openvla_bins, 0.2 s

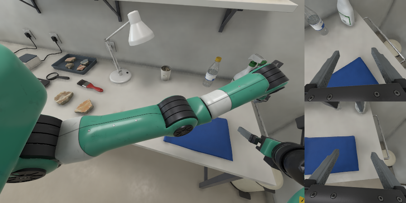R 342 112 395, 31 -6 95, 90 33 -27, 80. L 392 -28 511, 46 11 88, 72 53 -44, 80. Base. Head 80 50. Camera 714, 0 -64 -77

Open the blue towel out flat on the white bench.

128 139 142 128 128 128 255 128 139 141 128 128 128 255 128 128 128 128 128
